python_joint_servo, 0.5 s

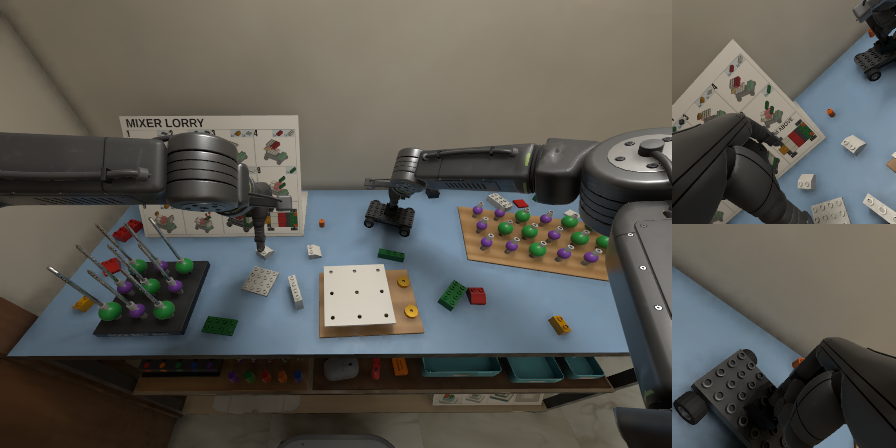R joints 102 27 -123 82 64 -53 82, 652 -153 62, 1 -1 -100, 98 -20 1, 0, tips 18 37 68, 15 39 104, 5 36 63, -8 34 56, -19 33 50. L joints 115 48 -106 131 67 -77 87, 456 127 187, 0 0 -100, -100 0 0, 61, tips 13 11 103, 13 -89 104, 5 -37 62, -8 -33 56, -18 -32 50. Torso joints 631. Base. Head 0 46. Camera 134 0 523, 70 0 -72, 0 -100 0
right.servo_j([1.778, 0.469, -2.140, 1.427, 1.115, -0.917, 1.432])
right.gripper.move(0.000)
right.move_thumb(0.018, 0.037, 0.068)
right.move_index(0.015, 0.039, 0.104)
right.move_middle(0.005, 0.036, 0.063)
right.move_ring(-0.008, 0.034, 0.056)
right.move_little(-0.019, 0.033, 0.050)
left.servo_j([2.005, 0.835, -1.843, 2.290, 1.172, -1.352, 1.520])
left.gripper.move(0.061)
left.move_thumb(0.013, 0.011, 0.103)
left.move_index(0.013, -0.089, 0.104)
left.move_middle(0.005, -0.037, 0.062)
left.move_ring(-0.008, -0.033, 0.056)
left.move_little(-0.018, -0.032, 0.050)
torso.move(0.631)
base.move(0.000, 0.000, 0.000)
head.move(-0.001, 0.799)

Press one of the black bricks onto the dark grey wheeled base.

right.servo_j([1.740, 0.458, -2.144, 1.399, 1.093, -0.896, 1.441])
right.move_index(0.014, 0.041, 0.105)
right.move_ring(-0.008, 0.033, 0.056)
left.servo_j([2.002, 0.831, -1.844, 2.279, 1.174, -1.348, 1.513])
left.move_thumb(0.013, 0.010, 0.103)
left.move_middle(0.005, -0.036, 0.063)
